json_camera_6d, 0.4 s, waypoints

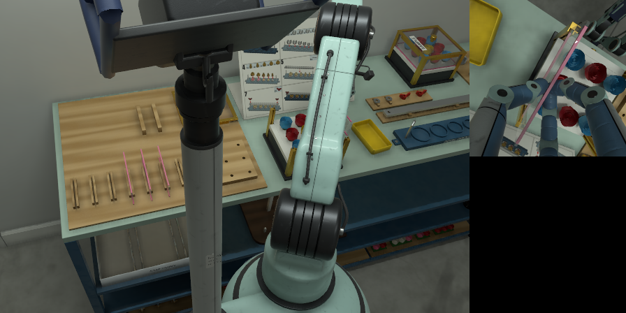R 304 -147 1295, 8 85 52, -95 22 -23, 0, tips 0 -8 146, 6 5 145, -5 5 146. Base. Camera 1030, 7 -65 -75
{"arm": {"position": [0.304, -0.147, 1.295], "rotation": [0.310, 0.473, -0.825, -0.948, 0.223, -0.228], "gripper": 0.000, "thumb": [0.000, -0.008, 0.146], "index": [0.006, 0.005, 0.145], "middle": [-0.005, 0.005, 0.146]}, "base": [0.000, 0.000, 0.000]}

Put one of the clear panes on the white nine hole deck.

{"arm": {"position": [0.304, -0.145, 1.297], "rotation": [0.309, 0.489, -0.815, -0.948, 0.226, -0.224], "gripper": 0.014, "thumb": [0.000, 0.011, 0.135], "index": [-0.015, -0.008, 0.129], "middle": [0.016, -0.009, 0.129]}, "base": [0.000, 0.000, 0.000]}
